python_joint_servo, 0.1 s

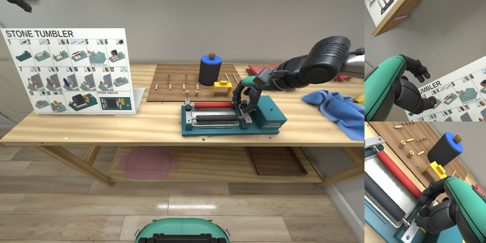R joints 141 70 -124 124 76 -53 42, 525 -211 81, 0 1 -100, 96 30 1, 29, tips 16 25 125, 24 69 126, 6 69 126, -10 40 66, -21 39 59. L joints 145 76 -93 114 64 -73 49, 573 335 353, 48 9 -87, -86 -15 -49, 38, tips 15 -20 125, 24 -73 125, 6 -73 125, -10 -40 66, -21 -39 59. Torso joints 142. Base. Head 0 34. Camera 201 -1 373, 65 0 -76, 0 -100 0
right.servo_j([2.466, 1.218, -2.165, 2.156, 1.332, -0.930, 0.725])
right.gripper.move(0.029)
right.move_thumb(0.016, 0.025, 0.125)
right.move_index(0.024, 0.069, 0.126)
right.move_middle(0.006, 0.069, 0.126)
right.move_ring(-0.010, 0.040, 0.066)
right.move_little(-0.021, 0.039, 0.059)
left.servo_j([2.528, 1.319, -1.627, 1.990, 1.113, -1.280, 0.852])
left.gripper.move(0.038)
left.move_thumb(0.015, -0.020, 0.125)
left.move_index(0.024, -0.073, 0.125)
left.move_middle(0.006, -0.073, 0.125)
left.move_ring(-0.010, -0.040, 0.066)
left.move_little(-0.021, -0.039, 0.059)
torso.move(0.142)
base.move(0.000, 0.000, 0.000)
head.move(0.002, 0.600)

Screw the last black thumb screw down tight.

right.servo_j([2.464, 1.224, -2.167, 2.155, 1.331, -0.928, 0.720])
right.gripper.move(0.031)
right.move_thumb(0.015, 0.023, 0.125)
right.move_ring(-0.010, 0.040, 0.067)
right.move_little(-0.020, 0.039, 0.060)
left.servo_j([2.528, 1.318, -1.627, 1.990, 1.112, -1.281, 0.853])
left.move_middle(0.006, -0.074, 0.125)
